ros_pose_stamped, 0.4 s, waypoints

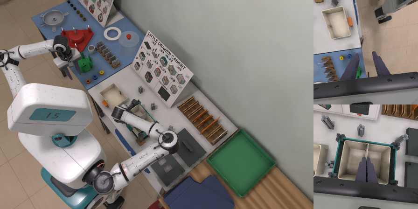R 436 -65 94, 45 -8 -89, -18 -98 0, 2. L 350 340 247, 0 0 -100, -98 18 0, 44. Base. Camera 30 -464 1402, 37 26 -89, 65 -76 5
right_pose: {position: {x: 0.4362, y: -0.0653, z: 0.0943}, orientation: {x: 0.968, y: -0.089, z: 0.232, w: 0.022}}
right_gripper: {position: 0.0018}
left_pose: {position: {x: 0.3496, y: 0.3399, z: 0.2467}, orientation: {x: 0.639, y: -0.770, z: 0.001, w: 0.000}}
left_gripper: {position: 0.0441}
base: {forward: 0.0000, left: 0.0000, turn_left: 0.000}

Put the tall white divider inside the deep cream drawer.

right_pose: {position: {x: 0.4362, y: -0.0652, z: 0.0804}, orientation: {x: 0.968, y: -0.089, z: 0.232, w: 0.022}}
right_gripper: {position: 0.0004}
left_pose: {position: {x: 0.3495, y: 0.3399, z: 0.2467}, orientation: {x: 0.639, y: -0.769, z: 0.000, w: 0.000}}
